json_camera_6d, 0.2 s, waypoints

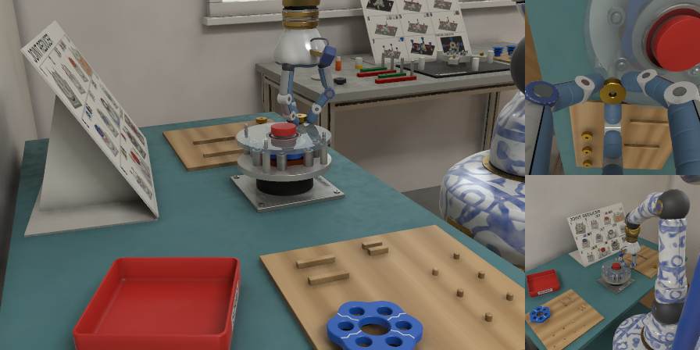R 65 -102 962, 2 93 36, -100 -1 9, 20, tips 0 -17 146, 16 9 146, -16 10 145. Base. Camera 361, -3 -93 -36
{"arm": {"position": [0.065, -0.102, 0.962], "rotation": [-0.094, 0.360, -0.928, -0.995, -0.015, 0.095], "gripper": 0.020, "thumb": [0.000, -0.017, 0.146], "index": [0.016, 0.009, 0.146], "middle": [-0.016, 0.010, 0.145]}, "base": [0.000, 0.000, 0.000]}

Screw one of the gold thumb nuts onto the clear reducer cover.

{"arm": {"position": [0.064, -0.103, 0.962], "rotation": [-0.586, 0.307, -0.750, -0.810, -0.195, 0.553], "gripper": 0.006, "thumb": [0.000, -0.006, 0.141], "index": [0.001, 0.002, 0.139], "middle": [-0.004, 0.002, 0.139]}, "base": [0.000, 0.000, 0.000]}
